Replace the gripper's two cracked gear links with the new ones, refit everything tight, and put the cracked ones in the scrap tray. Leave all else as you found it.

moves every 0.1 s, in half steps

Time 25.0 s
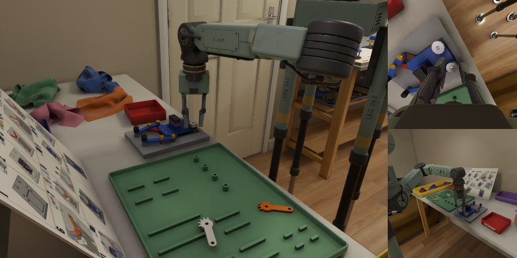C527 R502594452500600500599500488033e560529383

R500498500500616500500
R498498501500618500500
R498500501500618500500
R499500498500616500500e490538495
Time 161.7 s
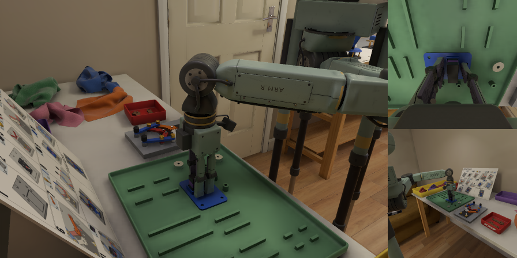C527 R504601385500600501452499588037e594545373

R500500500500500500481
hold
R497500500
hold
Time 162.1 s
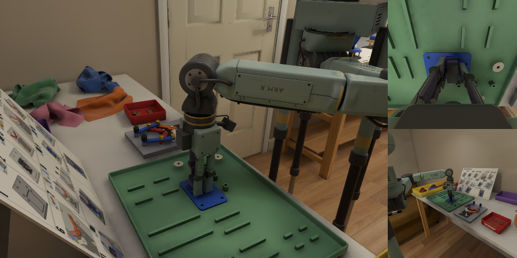C527 R504601385500600501452499588027e593545373

hold
hold
hold
hold
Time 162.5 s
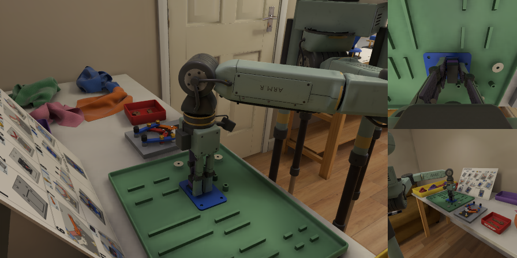C527 R504601385500600501452499588026e593545373

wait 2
R500494500
R500484503500498500500
R496462514500490500500
R491446529500480500500
